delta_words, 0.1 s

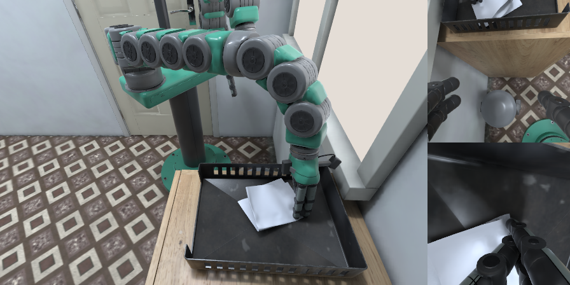R 178 502 298, 3 96 -27, 10 -27 -96, 0, tips 0 23 143, 12 16 157, -12 17 157. L 94 346 603, 10 87 -48, -98 17 9, 92, tips 0 55 145, 12 -54 146, -12 -54 146. Camera 1326, -5 68 73, 100 7 0

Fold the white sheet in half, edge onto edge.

R left 2 up 9 near 1 tipaway 1t500514490i500470490m500472492 L right 0 close 1t500500500i500500500m500500500
